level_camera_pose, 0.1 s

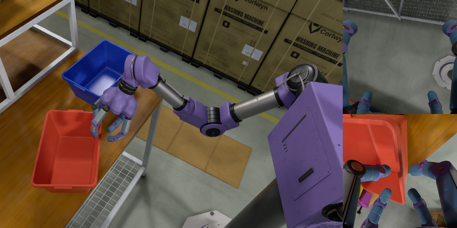R -91 913 597, -37 85 -39, 74 2 -67, 56, tips 0 -38 179, 38 0 179, 0 38 179, -38 0 179. L 248 646 58, -46 87 -16, -46 -8 88, 195, tips 0 110 179, 110 0 179, 0 -110 179, -110 0 179. Camera 1075, 13 79 60, 99 -17 0
R477728399463585461574502433056t500500500i500500500m500500500r500500500 L562662265454587484454492588195t500500500i500500500m500500500r500500500

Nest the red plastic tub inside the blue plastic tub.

R474735396463584462574502433047t500505500i495500500m500495500r505500500
